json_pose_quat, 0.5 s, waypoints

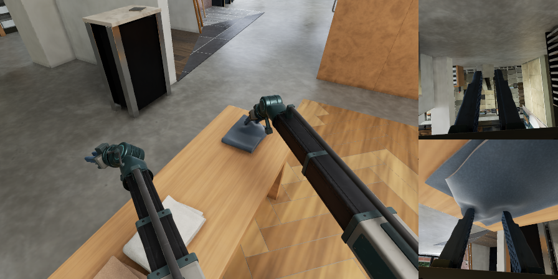R 957 -182 502, 64 -1 -77, 2 100 1, 42. L 800 470 580, 63 64 -44, -71 70 0, 18. Camera 98 204 1158, 76 -16 -63, -23 -97 -2
{"right": {"position": [0.957, -0.182, 0.502], "rotation": [0.341, 0.011, 0.940, 0.000], "gripper": 0.042}, "left": {"position": [0.800, 0.470, 0.580], "rotation": [0.489, -0.328, 0.783, 0.202], "gripper": 0.018}}

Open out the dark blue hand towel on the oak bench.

{"right": {"position": [0.990, -0.165, 0.508], "rotation": [0.353, 0.206, 0.909, -0.074], "gripper": 0.062}, "left": {"position": [0.801, 0.470, 0.580]}}
